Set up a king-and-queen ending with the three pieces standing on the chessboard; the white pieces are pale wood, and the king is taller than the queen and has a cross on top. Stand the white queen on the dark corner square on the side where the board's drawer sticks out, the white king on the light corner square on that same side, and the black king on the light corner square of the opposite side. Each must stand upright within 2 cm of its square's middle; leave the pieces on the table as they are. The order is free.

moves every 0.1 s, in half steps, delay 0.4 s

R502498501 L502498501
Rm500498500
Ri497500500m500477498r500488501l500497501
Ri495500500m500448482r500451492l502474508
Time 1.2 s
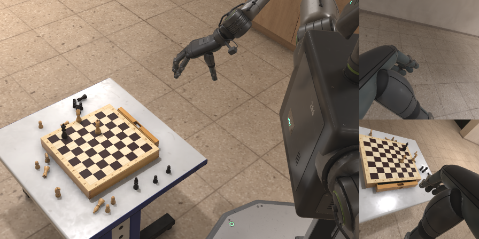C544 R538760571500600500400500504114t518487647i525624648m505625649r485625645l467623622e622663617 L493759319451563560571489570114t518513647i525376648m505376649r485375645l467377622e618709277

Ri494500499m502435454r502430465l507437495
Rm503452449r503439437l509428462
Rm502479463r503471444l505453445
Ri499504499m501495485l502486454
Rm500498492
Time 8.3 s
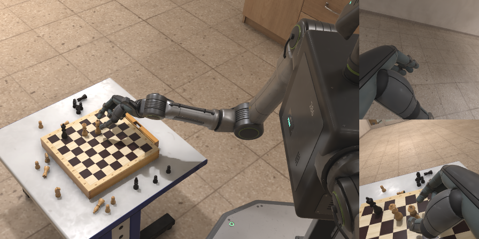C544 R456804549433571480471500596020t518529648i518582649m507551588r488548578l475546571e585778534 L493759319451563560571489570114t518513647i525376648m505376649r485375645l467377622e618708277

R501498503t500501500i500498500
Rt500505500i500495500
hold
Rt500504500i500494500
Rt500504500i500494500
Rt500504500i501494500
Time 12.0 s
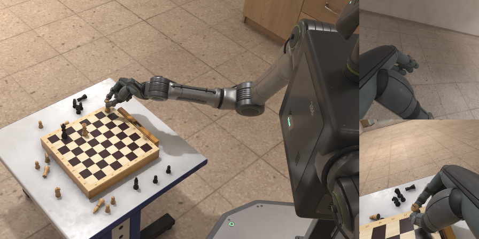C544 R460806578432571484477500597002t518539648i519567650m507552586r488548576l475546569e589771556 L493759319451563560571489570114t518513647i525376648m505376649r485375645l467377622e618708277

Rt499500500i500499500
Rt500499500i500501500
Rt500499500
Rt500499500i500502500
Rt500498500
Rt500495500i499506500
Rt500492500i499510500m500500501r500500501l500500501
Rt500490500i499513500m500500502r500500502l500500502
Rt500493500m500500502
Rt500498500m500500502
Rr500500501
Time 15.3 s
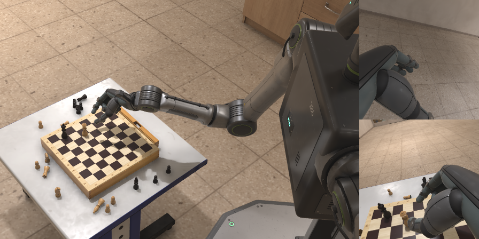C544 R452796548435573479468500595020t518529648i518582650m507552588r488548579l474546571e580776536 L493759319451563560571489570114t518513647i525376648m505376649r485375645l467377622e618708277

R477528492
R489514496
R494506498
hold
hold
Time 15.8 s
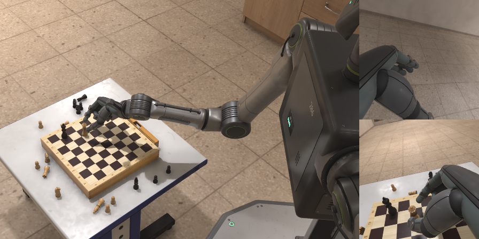C544 R444804545435573478468500595020t518529648i518582650m507552588r488548579l474546571e573775532 L493759319451563560571489570114t518513647i525376648m505376649r485375645l467377622e618708277

hold
Rt500503500i499496500
Rt500506500i500493500
Rt500506500
Rt500506500i501492500
Rt500505500i501493500
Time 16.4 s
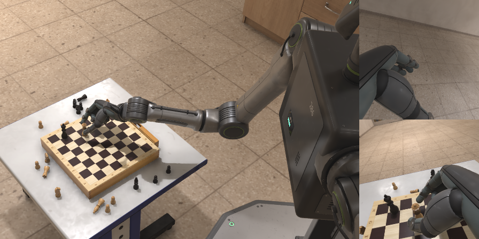C544 R442807545435573479468500595020t518529648i518582650m507552588r488548579l474546571e572775531 L493759319451563560571489570114t518513647i525376648m505376649r485375645l467377622e618708277

Rt500505500i501493500
Rt500505499i501492499
Rt500506500i500493500
Rt500503500
Rt500502499i500497498m500500499r500500499l501500499
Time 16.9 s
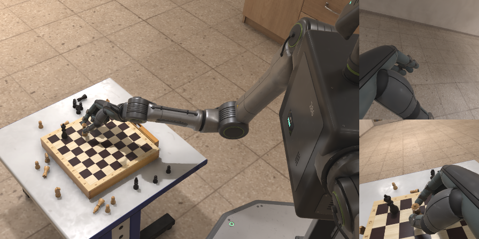C544 R442807545435573479468500595007t518537648i519572650m507552588r488548579l474546571e572775531 L493759319451563560571489570114t518513647i525376648m505376649r485375645l467377622e618708277

R501498503m500500498r500500498
R502490501m500500497l500500498
R502480501r500501498
R504468499
R506464500
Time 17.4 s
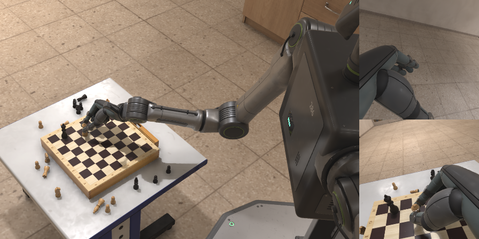C544 R442806545435573479468500595001t518540649i519566651m507552588r488548578l475546571e572775531 L493759319451563560571489570114t518513647i525376648m505376649r485375645l467377622e618708277

R506470500
hold
hold
hold
hold
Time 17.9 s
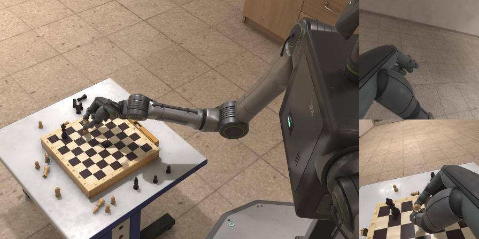C544 R443802545435573479468500595001t518540648i519566649m507552586r489548576l474546569e572775532 L493759319451563560571489570114t518513647i525376648m505376649r485375645l467377622e618708277

R502498501
hold
hold
R502498501
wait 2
R524496497500498500500
R549492493500496500500
R578492486500494500500
R595492481499494502500
R608496479497492501500
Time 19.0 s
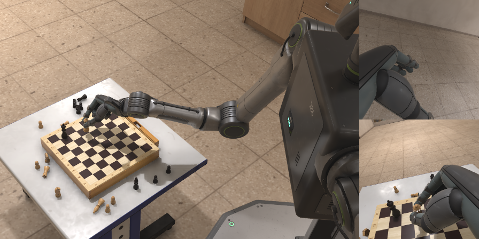C544 R443800545435573479468500595001t518540648i519566649m507552586r489549576l474546569e572775532 L493759319451563560571489570114t518513647i525376648m505376649r485375645l467377622e618708277

R613498478497490501500
R617500478500490500500
R618500476500490500500
R618500476500490500500
R617502478498490499500
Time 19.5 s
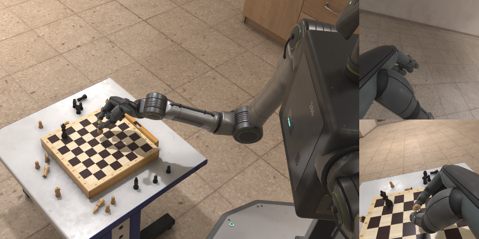C544 R459799542436573477465500594001t518540648i519566649m507552586r489549576l474546569e587779530 L493759319451563560571489570114t518513647i525376648m505376649r485375645l467377622e618708277

R610508480498490499500
R599516480
R575528485
R549538491
R527534496500498500500
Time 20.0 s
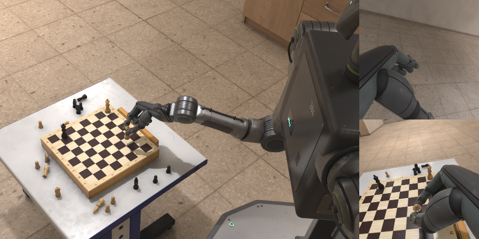C544 R483799537438573473459499591001t518540648i519566649m507552586r489549576l474546569e612782526 L493759319451563560571489570114t518513647i525376648m505376649r485375645l467377622e618708277

R511526499
R504514501
hold
hold
hold
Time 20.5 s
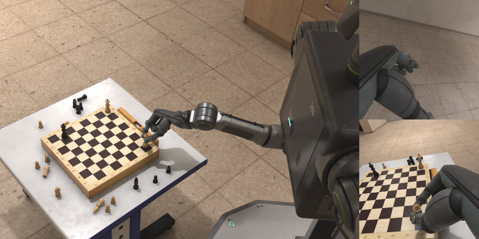C544 R498805533439573470456500590001t518540648i519566649m507552586r489549576l474546569e628782520 L493759319451563560571489570114t518513647i525376648m505376649r485375645l467377622e618709277

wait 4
Rt500501500i500499500
Rt501500500i500499500
Rt500499500i500501500
Rt500499500
Rt500499500i500502500
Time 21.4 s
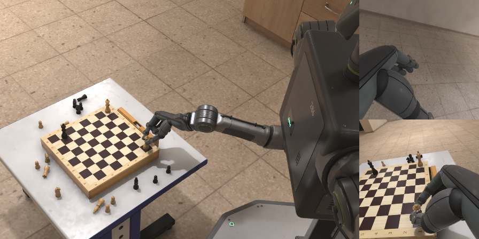C544 R499807534439573470456500590001t518540648i519566649m507552586r489549576l474546569e628781520 L493759319451563560571489570114t518513647i525376648m505376649r485375645l467377622e618709277

Rt500498500i500502500
Rt500495500i499506500
Rt500492500i499511500m500500501r500500501l500500501
Rt500491500i499513500m500500502r500500502l500500502
Rt500494500m500500502
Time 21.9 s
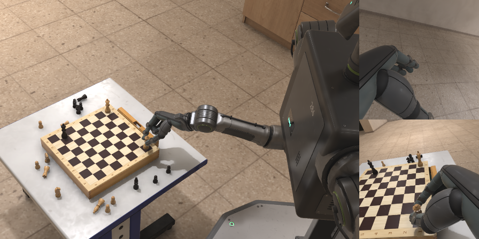C544 R499807534439573470456500590003t518539648i519567649m507552585r489549576l474546569e628781520 L493759319451563560571489570114t518513647i525376648m505376649r485375645l467377622e618709277

Rt500498500m500500502r500499502l501500501
Ri499502500
R500490500
R499474502
R486454504
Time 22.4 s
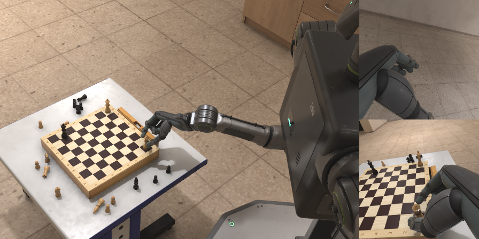C544 R499807534439573470456500590019t518529648i518580649m507552587r489548577l474546570e628781520 L493759319451563560571489570114t518513647i525376648m505376649r485375645l467377622e618709277

R463442509
R432446513
R405464521499498502500
R386480525
R377490527499498502500
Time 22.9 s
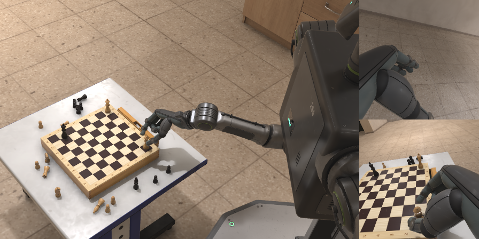C544 R498803534439573470456500590020t518529648i518582649m507552588r489548579l475546571e627782521 L493759319451563560571489570114t518513647i525376648m505376649r485375645l467377622e618709277

R375494528499498504500
R375496528499498504500
R375498528499498504500
R375498528499498502500
R377498527499498502500
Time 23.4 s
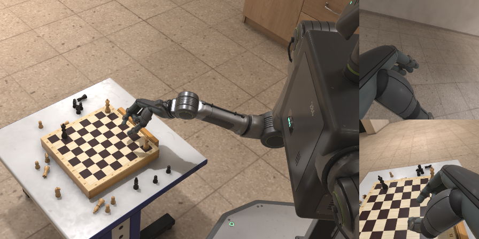C544 R478796537439573469455500589020t518529648i518582649m507552588r489548579l475546571e607781531 L493759319451563560571489570114t518513647i525376648m505376649r485375645l467377622e618709277

R382496526499498504500
R395496524
R415496520
R443498513
R470498507
